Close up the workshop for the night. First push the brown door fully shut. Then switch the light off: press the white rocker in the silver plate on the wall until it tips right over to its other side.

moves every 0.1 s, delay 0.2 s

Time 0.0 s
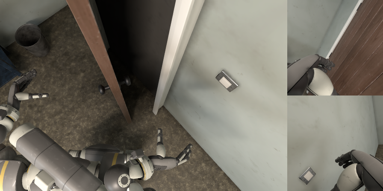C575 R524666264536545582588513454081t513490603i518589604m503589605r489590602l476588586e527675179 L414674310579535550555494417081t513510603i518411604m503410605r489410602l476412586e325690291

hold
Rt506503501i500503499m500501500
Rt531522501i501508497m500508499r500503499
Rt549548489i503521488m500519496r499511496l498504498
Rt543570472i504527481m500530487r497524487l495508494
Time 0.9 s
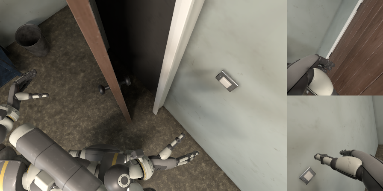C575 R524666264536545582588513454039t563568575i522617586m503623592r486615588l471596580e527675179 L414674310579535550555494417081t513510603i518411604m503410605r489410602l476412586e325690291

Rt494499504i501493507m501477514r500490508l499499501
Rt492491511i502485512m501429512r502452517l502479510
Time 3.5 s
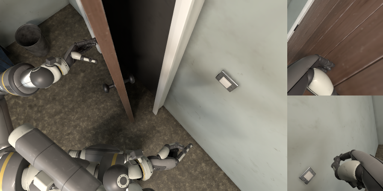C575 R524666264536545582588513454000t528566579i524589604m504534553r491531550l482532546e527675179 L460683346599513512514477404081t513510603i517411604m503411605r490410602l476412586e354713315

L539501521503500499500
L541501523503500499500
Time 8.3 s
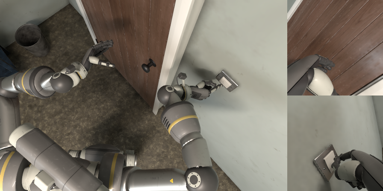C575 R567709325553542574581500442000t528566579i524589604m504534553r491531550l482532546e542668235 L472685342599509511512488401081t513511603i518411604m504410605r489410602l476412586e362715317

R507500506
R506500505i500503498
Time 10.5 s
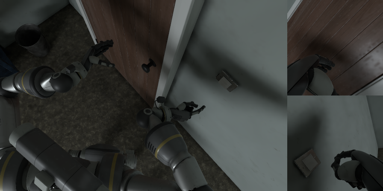C575 R547709303553542574581500442000t528566579i524592602m504534553r491531550l482532546e540665222 L471685342599509511512488401081t513511603i518411604m504410605r489410602l476412586e362715317

hold
hold
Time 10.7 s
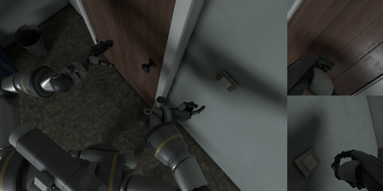C575 R547709303553542574581500442000t528566579i524592602m504534553r491531550l482532546e540665222 L471685342599509511512488401081t513511603i518411604m504410605r490410602l476412586e362715317

hold
hold
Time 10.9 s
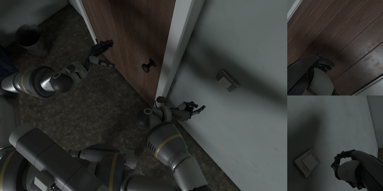C575 R547709303553542574581500442000t528566579i524592602m504534553r491531550l482532546e540665222 L471685342599509511512488401081t513511603i518411604m504410605r489410602l476412586e362715317

hold
hold
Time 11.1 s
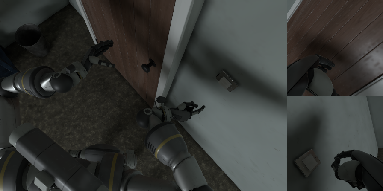C575 R547709303553542574581500442000t528566579i524592602m504534553r491531550l482532546e540665222 L471685342599509511512488401081t513511603i518411604m504410605r490410602l476412586e362715317

done
